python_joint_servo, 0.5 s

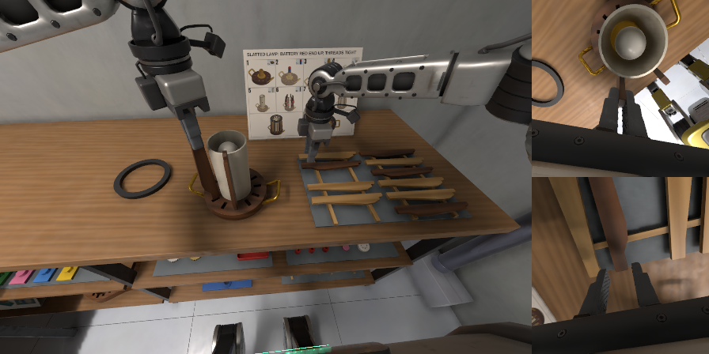R joints 100 31 -113 80 -78 75 -43, 521 -175 70, 0 0 -100, -100 2 0, 31. L joints 104 32 -84 103 -75 101 -164, 405 101 225, 0 0 -100, -84 -54 0, 7. Torso joints 416. Base. Head -5 48. Camera 119 -7 427, 67 -6 -74, -9 -100 0
right.servo_j([1.751, 0.539, -1.965, 1.390, -1.358, 1.313, -0.754])
right.gripper.move(0.031)
left.servo_j([1.817, 0.564, -1.458, 1.801, -1.308, 1.757, -2.866])
left.gripper.move(0.007)
torso.move(0.416)
base.move(0.000, 0.000, 0.000)
head.move(-0.088, 0.836)

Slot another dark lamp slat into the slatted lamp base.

left.servo_j([1.815, 0.567, -1.461, 1.813, -1.312, 1.759, -2.868])
left.gripper.move(0.000)
